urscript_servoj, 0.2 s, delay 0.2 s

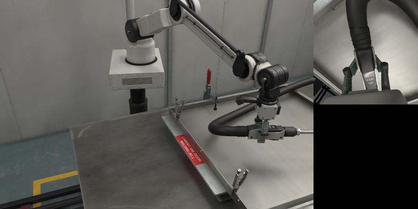R joints 62 66 108 1 92 -56, 450 -788 169, 0 4 -100, 11 99 4, 42. Torso joints 425. Base. Camera 3 -1658 840, 6 86 -51, 100 -8 -1
servoj([1.0852, 1.1465, 1.8773, 0.0163, 1.6091, -0.9794])
rq_move(170)
set_torso([0.425])
set_base([0.000, 0.000, 0.0000])

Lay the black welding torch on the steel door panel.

servoj([1.0927, 1.1849, 1.8929, 0.0448, 1.6479, -0.9737])
rq_move(189)
set_base([0.000, 0.000, 0.0001])
